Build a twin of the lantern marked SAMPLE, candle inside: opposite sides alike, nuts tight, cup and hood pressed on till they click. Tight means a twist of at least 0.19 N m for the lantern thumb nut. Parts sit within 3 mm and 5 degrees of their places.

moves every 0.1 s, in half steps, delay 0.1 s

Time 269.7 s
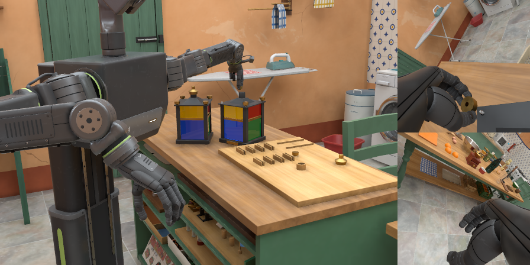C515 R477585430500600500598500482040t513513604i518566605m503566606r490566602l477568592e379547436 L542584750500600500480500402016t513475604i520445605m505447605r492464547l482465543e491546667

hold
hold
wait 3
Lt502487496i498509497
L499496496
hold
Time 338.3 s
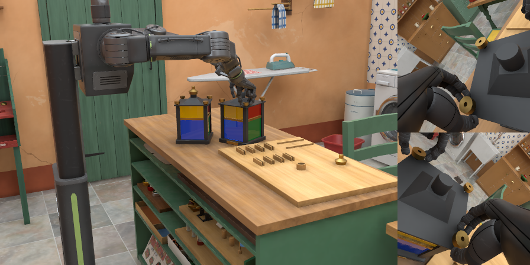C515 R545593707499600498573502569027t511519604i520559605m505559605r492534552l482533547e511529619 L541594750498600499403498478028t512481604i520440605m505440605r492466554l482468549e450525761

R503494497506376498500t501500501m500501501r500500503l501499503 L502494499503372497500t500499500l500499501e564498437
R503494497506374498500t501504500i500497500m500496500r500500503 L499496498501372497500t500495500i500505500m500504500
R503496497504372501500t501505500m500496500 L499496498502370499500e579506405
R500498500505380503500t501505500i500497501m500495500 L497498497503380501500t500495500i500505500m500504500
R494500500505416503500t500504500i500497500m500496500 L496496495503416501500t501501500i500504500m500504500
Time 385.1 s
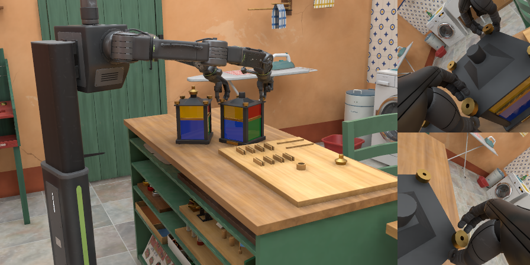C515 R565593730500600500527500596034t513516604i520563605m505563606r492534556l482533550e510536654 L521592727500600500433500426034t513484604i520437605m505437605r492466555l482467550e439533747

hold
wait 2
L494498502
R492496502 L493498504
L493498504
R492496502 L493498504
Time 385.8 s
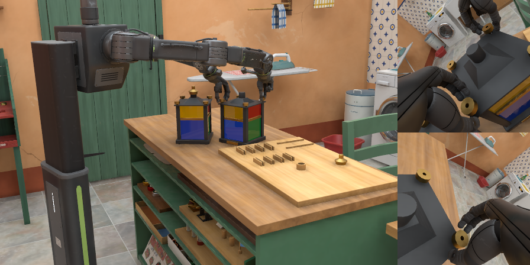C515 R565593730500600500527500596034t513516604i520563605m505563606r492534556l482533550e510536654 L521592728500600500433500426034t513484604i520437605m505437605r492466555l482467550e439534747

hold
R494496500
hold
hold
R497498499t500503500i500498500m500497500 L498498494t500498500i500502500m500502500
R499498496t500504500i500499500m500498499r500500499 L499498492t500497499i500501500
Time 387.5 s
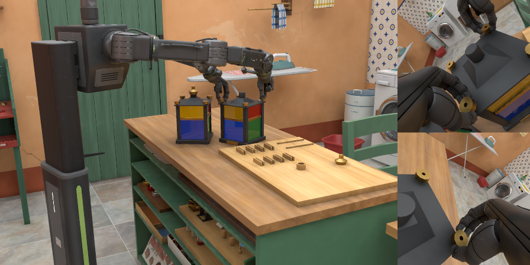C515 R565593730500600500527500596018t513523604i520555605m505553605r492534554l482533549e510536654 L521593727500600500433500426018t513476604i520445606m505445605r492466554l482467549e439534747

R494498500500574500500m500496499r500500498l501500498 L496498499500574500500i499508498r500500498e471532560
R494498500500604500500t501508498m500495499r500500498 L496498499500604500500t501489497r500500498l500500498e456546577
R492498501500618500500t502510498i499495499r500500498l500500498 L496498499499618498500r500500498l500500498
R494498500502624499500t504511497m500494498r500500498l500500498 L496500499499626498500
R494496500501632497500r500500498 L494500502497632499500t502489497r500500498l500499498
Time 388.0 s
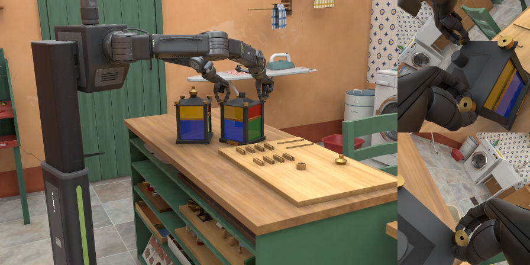C515 R565593730499600499569502572017t510523604i520554605m505553605r492534551l483533546e511528652 L521593727499600500406499466017t512475604i520445606m505445605r492466551l482467546e434539757

R496496501501638496500t505509498l500500499e475492598 L494498502497638499500t502490497i499507498l500500499
R496496501499642496500t501504499i499498499m500497499 L496498501497640499500t501496499i500503499m500503499
R497494503499642496500t499500500i500500499m500501500r500500501l500500501 L499498503497640497500t500501500i499500500m500501500r500500501l500500501
R492496502497622497500t499500500i500502500m500502500 L497498499497620497500t500501500i500499500m500499500l500500501e543502419
R490496501497580499500t501500500i500503501m500503501 L497498497495580497500t500502500i500499500m500498500
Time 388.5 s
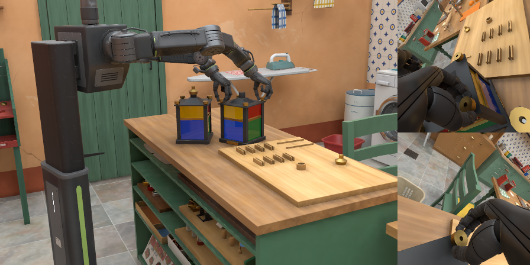C515 R566593730499600500599501487019t510522604i520553604m505553605r492534549l482533545e506526668 L521593727498600502417497556019t512476604i520444606m505445605r492466549l482467545e432543759

R492498501497520499500t502500500i500503501m500503500 L497498497497520497500t500503500i500499500m500497500
R493498498499454498500t501498500i500504500m500504500 L495498497499454498500t500504500i500497500m500496500e477506539
R492498496500406500500 L493498498502404499500t500504500i500496500m500497500r500500502l500500501
R492496494500378500500m500503500r500500501l500500501e547464386 L491498497499378498500i500498499l500501503e467494561
R491498497501366502500e537478392 L492496494499368496500t500501500e481500531
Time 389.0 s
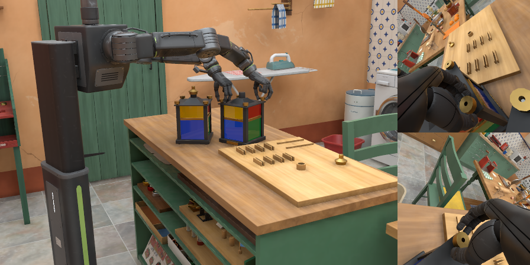C515 R566593731500600499597500477026t510520604i520558605m505558605r492534550l482533546e505527672 L521593728498600501422498563027t512480604i520440606m505440605r492467551l482467546e432543758

R492498496501364502500t501500500r500500503l500500501 L494496496496366495500r500500502l501500503
R495498497503366501500t502500500i500501500l500500501 L499496496498368494500
R497496499502370499500t502505500i500497500m500495500r500500504l500499503 L500496500499370496500t500495500i500504500m500505500r500500503
R500494500504374499500 L500496500501372497500l500500501e540496428
R502494499504376499500i500496500m500495500 L498496501501374497500t500495500i500504500m500505500e549484411
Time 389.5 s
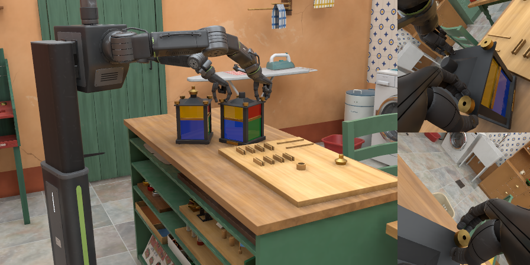C515 R565593730499600498571502570024t512521604i520558605m505558606r492534555l482533549e511529652 L521593727499600499405499469024t512479604i520442605m505442605r492467555l482467550e433543757

R499496498506402498500t501504500i500496500m500500499 L496496501504402499500t500496500i500504500m500501500
Rt500499500 Lt500498500i500502500
R496498499504500499500t500502499i500501500m500498499 L494498500502500499500t501496499m500504499r500500499l500500499e503490497
R494498502502556499500t499506498i499500499m500495499r500500499 L494498502500554500500t502492498i499502499m500506498r500500498l500500498
R494498502500594500500t500511497i499497499m500493499r500500497l501501498 L494498502500594500500t501493498r500500497
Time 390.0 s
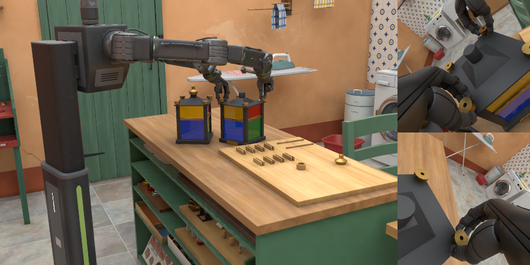C515 R565593730500600499534501594021t513522604i520555605m505555605r492534556l482532550e510534652 L521593727501600500427501431019t512476604i520445605m505444606r492467555l482467550e437540750

R492498501502614499500t500512497i499496499 L494498502500614500500i499503499l501500498
R494496500502622499500t502512497m500494498 L494498502500624500500t499492498m500505498r500500498l501500498
R496496501501628497500r500500498l500500498 L494496502498628501500t498492498i500504499m500506498r500500498
R496496501501634496500t503510498i500496499m499492497r500500498 L496496501497634499500t498491497r500500498l500500498
R496496501501638496500t502506499i500497500m499495499r500500499 L496496501497636499500t499495499i500503500m500504499r500500499l500500499
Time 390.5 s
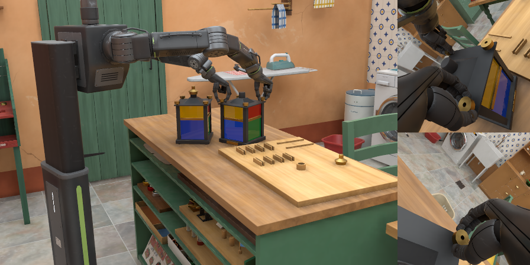C515 R565593730498600499587502549018t512525604i519555605m506555605r492534553l482533547e510525655 L521593727499600500400499495017t514475604i520445605m505444605r492467552l483467547e431540761

R496496501499640496500t500501500i500499500m500499500r500500501l500500501 L498496501497638497500t501500500i499500500m500501500r500500501l500500501
R496496501499632496500t499500499i500501500m501502500 L498496501497632497500t501501500i499499500m500499500
R494496500497596499500t499500499i500503500m501503500 L497498497494598496500t500502500i499498500e541498426
R491498499497548499500t500500499i500504500m500503500 L496498495495548497500t499502500i500498500m500498500
R492498496498480501500t501499500i500504500m500503500 L497496497499480498500t499502500i500498500m500497500
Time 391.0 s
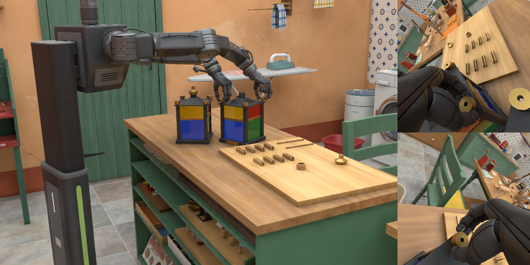C515 R566592731500600500591500459023t511521604i520556605m506557605r492534553l482533548e501531679 L521593727499600500437499578022t515477604i519443605m505443606r492467552l482467547e435543753

R492500496500424500500i500501500 L496496499502422499500t499503500
R492498496500388500500m500502500 L493498498500386500500
R491498497500372500500r500500501l500500501e540474390 L492500494497372497500r500500501l500500501e475486546
R491498499501368502500t500499500i500501500e530488402 L494498494496370495500t499501500r500500502e492492515
R493498498501366502500t501499500r500500502l500500501e522506417 L497496497498368494500t499501500i500499500l500500501
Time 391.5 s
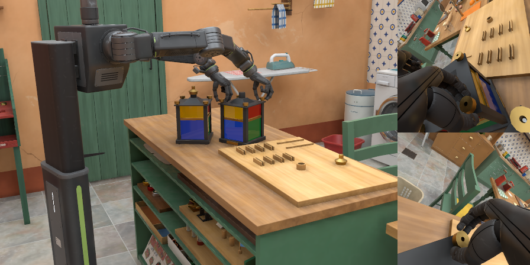C515 R565593730500600499600500505026t511520604i520558605m506560605r492534553l482533548e508526664 L521593727498600501408498539027t514480604i519441605m505440606r492467552l482467548e431540762

R495496497503366501500t501501501i500499501m500497500r499500502l500500502 L498496501499366496500t499498500i500502500m500503499r500499502l500500502
R499494498504368499500t501504501i500497501m500495500 L500494500501368496500t499495500i500505500m500506499
R501494497504372499500i500496500m500495500 L498496501501372497500
R501496497506390498500t500505500i500495500m500494500 L496496501501388497500t500496500i500505500m500500501
R498496501506426498500t500504499i500498499m500498499 L494496502502424499500t500499500i500501500m500501500
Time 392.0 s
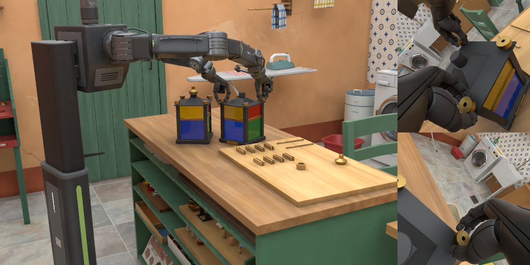C515 R565593730499600497550503587021t513522605i520555606m506556606r491534555l482533550e511533652 L521593727500600499417500445020t512477605i520444606m505444605r492466555l482467550e436540752

R494498502506474498500t501509497i500496499m499498498r500500498l500500498 L494498500502474499500t501494499i500503499m500503499l500500499
R494496502502534499500t501513496i499494498m499497498l501500498 L494498500501534502500t502489497i499504498m500505498r499500497l500500498e489492525
R494496500500580500500r500500497e506452486 L494498500501580502500l501500498
R494496500500608500500m500496499l501500498 L494498500500608500500t502493498m500503499l501500498
R494496500502620499500i499494498r500500498e500454519 L494498500500620500500r500500498l501500498
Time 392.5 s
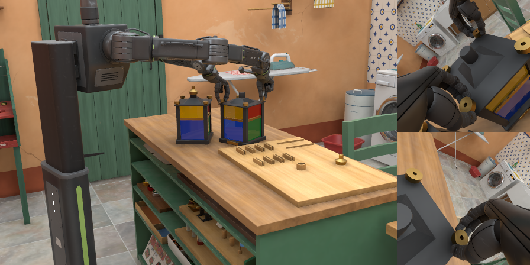C515 R565593730500600499547501588018t512524604i520554605m505554605r491534553l482533548e511533652 L521593727500600500419500442018t512475604i519444605m505445605r491466553l482467548e436540752

R496496501501626497500t504512497r500500498l500500498 L496498499497626499500i500505499r500500498
R496496501501632497500r500500498l500500498 L495496497497632499500t500492498i500506499m500504499r500500498l500500498
R496494501501636496500 L496496499497634499500t500491497i500507498m500505498r500500498l500500498
R496494501501640496500r500500498l500501498e462508624 L497496499497636497500r500500498
R498494501499640496500 L498496501497638499500t502492498r500499498l500499498
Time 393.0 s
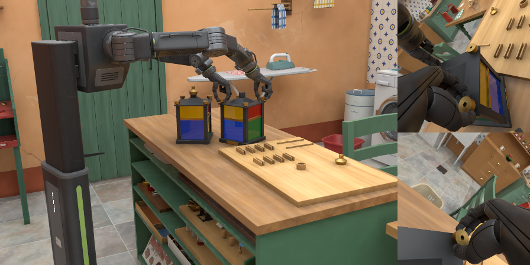C515 R565593730498600500598502522017t511524604i520554605m505554605r492533550l482533545e509526659 L521593727498600501403498525018t512475604i520444605m505444605r492466550l482467545e430541762

R496494501499614496500 L495496497495614497500r500499498
R494494500499572496500r500501498l500501499 L494496496495572497500t501491498
hold
Rt506513497l500501499
hold
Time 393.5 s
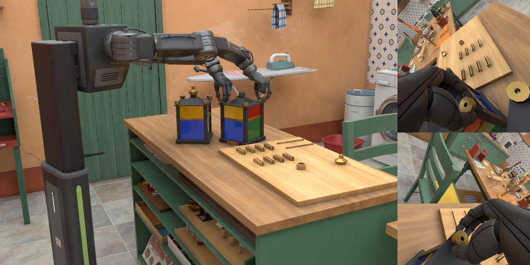C515 R566593730500600500589501455017t510523604i520553605m505554605r492534548l482535544e501531679 L521593727499600500440500580018t513476604i520445605m505446605r492465548l482466543e435544752

R494496500
Rr500501500
hold
Lt502489497i499505499m500503499r500499499l500499499
Rt504509498i499495499m500497499 Lt502492498i499503499m500502499
R495496497t501503500i500499500m500499500 L493498498t500498500i500501500m500501500r499500500l500500501e502490499
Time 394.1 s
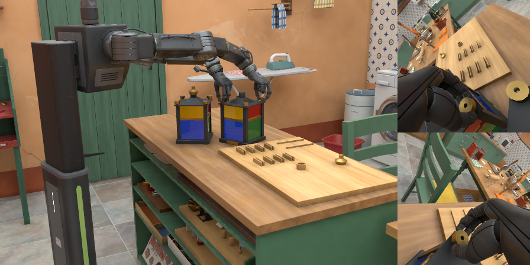C515 R565593730500600500589500453017t511524605i520554605m505554605r492535547l481535543e500531680 L521593727500600500441500581018t512476604i520446605m505446605r492465548l482466543e436544752

R495496497500490500500t500499500i500501500m500501500 L493498498500490500500t500501500i500499500m500499500r500501501l500501501
R497498497500454500500t500499500i500501500m500501500 L494498500500452500500t500501500m500499500
R497498497500412500500t500498500i500502500m500502500 L494498500500412500500t501501500i500498500m500498500
R494498496500382500500t501498500i500503500m500503500 L492500501499384498500t501502500i500497500m500497500
R492496496501370502500t500497500i500503500m500504500e540476388 L492500496499372498500t500503500i500497500m500497500e477474541
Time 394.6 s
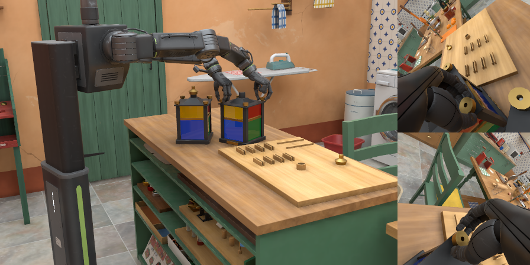C515 R566593730500600499598500480023t511521605i520556605m505556605r492535548l481535543e507527668 L521593727499600501420498560022t512478605i520443605m505443605r492466548l481466544e431540761

R492496496501368502500t500497500 L494500496497370497500i500497500e495490510
R493496498503370501500r500500501l500500501 L499498496497370497500e508512480
R496496499502370499500t501505500i500498500m500498500r500499508l501497507 L500494500498370494500t500496500i500501500m500499500r500500507l501501506
R498496501504374499500t501508500i500495500m500495500 L500494500501372496500t501494500i500504500m500499500
R501496497504376499500 L500496500501374497500m500500501r500500506
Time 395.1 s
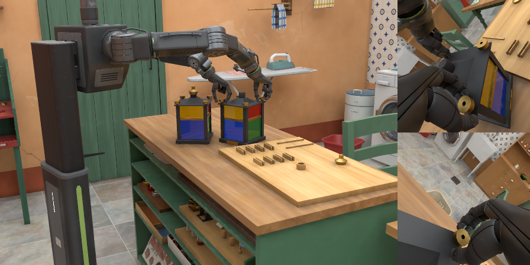C515 R565593730499600498576502565025t512521605i520558605m505559605r492534552l482533547e511528652 L521593727499600499403499476026t512479605i520441605m505440605r492466552l482467547e433540758

R501496497504390499500i500496500m500495500 L497496499501388497500t500496500i500504500m500501500l500500502e540500414
R499496498506424498500t500505498i500499499m500499499 L496496499502424499500t500500499i500504500m500501500
R496498499504474499500t500510497i499497499m500498499r500500499l500501499 L496498499502474499500t501499499i500502500
R494498500502534499500t500514495i499494498m500497498r500500497l500500498 L494498502503534501500t502494498m500503499
R494498500500580500500t500510497i499495499m500499499l501500498 L494498502501580502500t502489498i499502499m500505499r500500498l500500498
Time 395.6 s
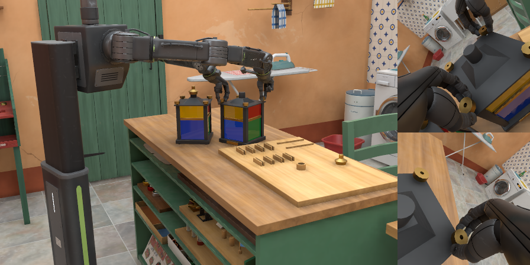C515 R565593729500600499532501595018t513525605i520556605m505555605r492534555l482533549e510535652 L521593726501600500429500429022t512477604i521445605m505440605r492466555l482467550e437540749

R494498502502608499500m500498499l501500498 L494498502500608500500t501491498m500504499l501500498e466498572
R494496502502620499500t502510497i499493498m500497499r500500498l501500498 L497498503498620501500i499504499r500500497
R496496501502626499500t503511497m500496499r500500498l500500498 L497498503498626501500t499492498m500503499l501500498
R498496501501632497500r500500498l500500498 L497498503497632499500t498491498i499505499m500504499r500500498
R500496500501636496500t503509498i499494499 L497496503497636497500t498492498i499504499
